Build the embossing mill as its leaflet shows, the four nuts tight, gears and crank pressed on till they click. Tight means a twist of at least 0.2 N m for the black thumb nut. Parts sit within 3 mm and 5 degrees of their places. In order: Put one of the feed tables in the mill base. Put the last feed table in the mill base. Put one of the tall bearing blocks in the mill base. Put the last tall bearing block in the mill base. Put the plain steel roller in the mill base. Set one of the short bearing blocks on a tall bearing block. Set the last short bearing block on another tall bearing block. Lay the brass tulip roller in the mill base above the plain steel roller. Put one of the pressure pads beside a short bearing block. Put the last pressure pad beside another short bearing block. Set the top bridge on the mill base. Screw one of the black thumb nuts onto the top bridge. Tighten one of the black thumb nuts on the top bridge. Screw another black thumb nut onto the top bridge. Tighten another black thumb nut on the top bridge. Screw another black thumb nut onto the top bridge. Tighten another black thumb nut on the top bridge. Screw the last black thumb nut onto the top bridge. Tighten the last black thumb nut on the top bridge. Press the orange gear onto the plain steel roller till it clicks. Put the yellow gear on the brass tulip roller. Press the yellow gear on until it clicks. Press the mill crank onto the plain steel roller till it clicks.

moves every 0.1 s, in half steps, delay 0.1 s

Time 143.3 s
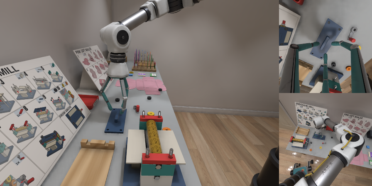C522 R482573386500600500600500501050t500468699i527516699m473516699e539457439

R505558503
R504554502
R503536499
hold
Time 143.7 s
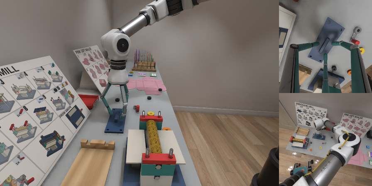C522 R482580386500600500600500501050t500468699i527516699m473516699e538460437

R504504497499498502500
hold
hold
R503498499500500500500
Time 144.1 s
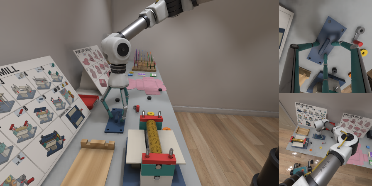C522 R482583386500600500600500501050t500468699i527516699m473516699e538461436

R503498499
Rt500502500i498499500m502499500
Rt500504500i496498500m504498500
Rt500504500
R503496499t500504500i496498500m504498500
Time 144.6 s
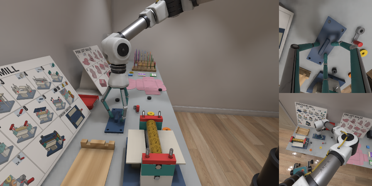C522 R482583386500600500600500501044t500471699i524514699m475514699e538461436

Rt500504500i496498500m504498500
Rt500504500i496498500m504498500
Rt500504500i496498500m504497500
Rt500504500i496498500m504497500
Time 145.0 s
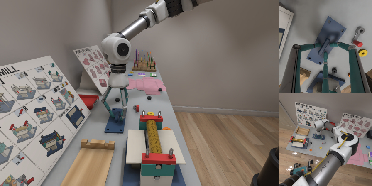C522 R482583386500600500600500501033t500476699i520512699m480512699e538461436

Rt500504500i496497500m504498500
Rt500504500i497497500m504498500
Rt500504500i497497500m504498500
Rt500499500i496498500m504498500
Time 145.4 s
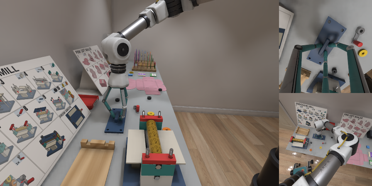C522 R482583386500600500600500501023t500480699i515509699m485509699e538461436

Ri496498500m504498500
Ri496498500m504498500
Ri496498500m504498500
Ri496498500m504497500
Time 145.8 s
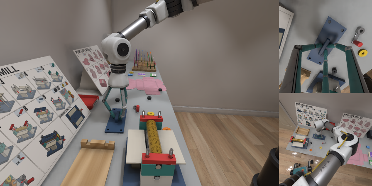C522 R482583386500600500600500501017t500479699i511506699m490506699e538461436

Ri496498500m504497500
Ri496497500m500499500
Ri496497500m499500500
Ri496497500
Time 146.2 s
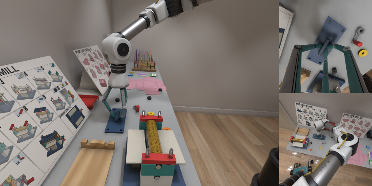C522 R482583386500600500600500501013t500479699i506504700m492505700e538461436

Rt500503499i496497498m504497498
Rt500510497i488492494m514492495
Rt500517494i480487489m522487490
Rt500519494i478486488m523486489
hold
Rm521487489
hold
R503492499
R503474499
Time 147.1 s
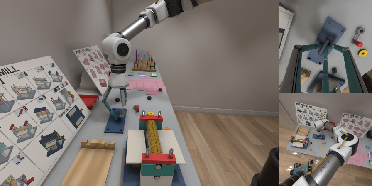C522 R482583386500600500600500501006t500482698i504503699m496503698e538462436

R503452499
R504432497
R504420497e508468518
R503416499e508462518
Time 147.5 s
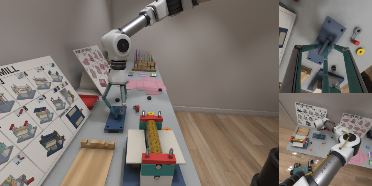C522 R482578386500600500600500501006t500482698i504503699m496503698e539459438

R503414499e512466520
R504414497e514470521
R504414497e513474518
R507416490
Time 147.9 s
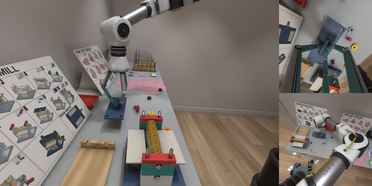C522 R482566386500600500600500501006t500482698i504503699m496503698e541454441

R511418483
R521424470
R530428453
R546440427
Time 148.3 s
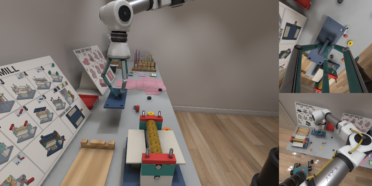C522 R483553384500600500600500501006t500482698i504503699m496503698e543450444

R562454404
R573468387500498500500e470490463
R578478378e461492449
R580484375
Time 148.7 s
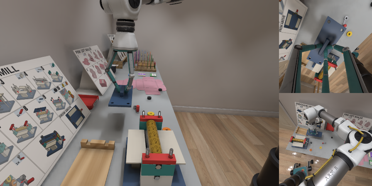C522 R491546371500600500600500501006t500482698i504503699m496503698e540448441

R582486374501498498500
R580486373
R580486373
R579488377e456500417
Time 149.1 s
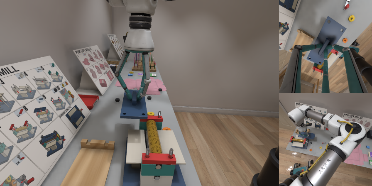C522 R503544351500600500600500502006t500482698i504503699m496503698e533447431

R574490385e460498414
R560502410
R543516437
R525518466
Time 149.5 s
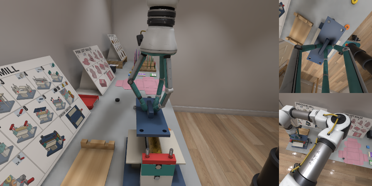C522 R513543333500600500600500503006t500482698i504503699m496503698e526446417

R513510484497498501500
R506502494
hold
R503496499500500500500
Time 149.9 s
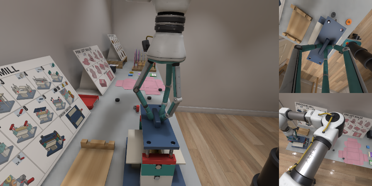C522 R516546329500600500600500503006t500482698i504503699m496503698e524448414

hold
R503496499
R503500499500502500500
R503504499
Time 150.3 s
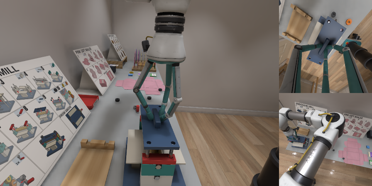C522 R516546329501600500600500503006t500482698i504503699m496503698e524448414

R503504499
hold
hold
hold
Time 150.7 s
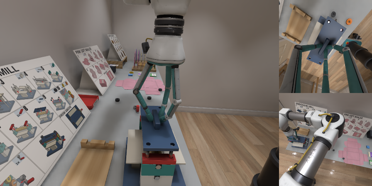C522 R516547329501600500600499503006t500482698i504503699m496503698e524449414

R504500500
R504506500
R504510500
R503512499
R503514499
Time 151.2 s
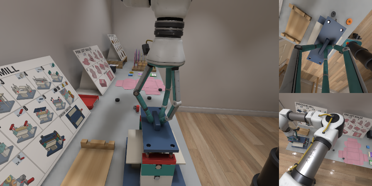C522 R516549329501600500600499503006t500482698i504503699m496503698e524449414

R501516498
R501512498
R501506498
R504502497
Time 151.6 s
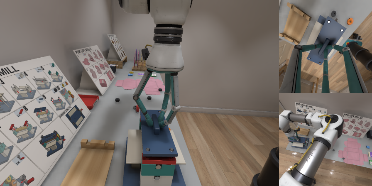C522 R516552329501600500600499503006t500482698i504503699m496503698e524451413

R504500497500502500500
R505498498
R504498500500500500500
hold
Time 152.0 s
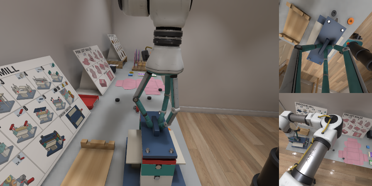C522 R516552329501600500600499502006t500482698i504503699m496503698e524451413

R504496502499500502500
R503498499
R503500499
R504504497500500500500
